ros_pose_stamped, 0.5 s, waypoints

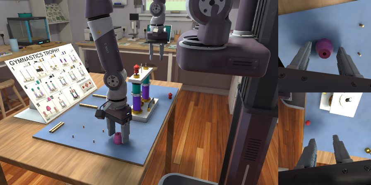R 284 -158 231, 0 0 -100, 93 37 0, 38. L 312 244 35, 0 0 -100, 94 -35 0, 58. Base. Camera 41 790 471, 30 -86 -40, -94 -33 0
right_pose: {position: {x: 0.2837, y: -0.1582, z: 0.2314}, orientation: {x: -0.561, y: -0.828, z: 0.001, w: 0.001}}
right_gripper: {position: 0.0378}
left_pose: {position: {x: 0.3122, y: 0.2436, z: 0.0351}, orientation: {x: 0.821, y: 0.570, z: 0.001, w: 0.002}}
left_gripper: {position: 0.0584}
base: {forward: 0.0000, left: 0.0000, turn_left: 0.000}

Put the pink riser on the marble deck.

right_pose: {position: {x: 0.2483, y: -0.1866, z: 0.1439}, orientation: {x: -0.602, y: -0.799, z: 0.003, w: -0.001}}
left_pose: {position: {x: 0.3124, y: 0.2434, z: 0.0235}, orientation: {x: 0.821, y: 0.570, z: 0.001, w: 0.002}}
base: {forward: 0.0000, left: -0.0001, turn_left: 0.000}
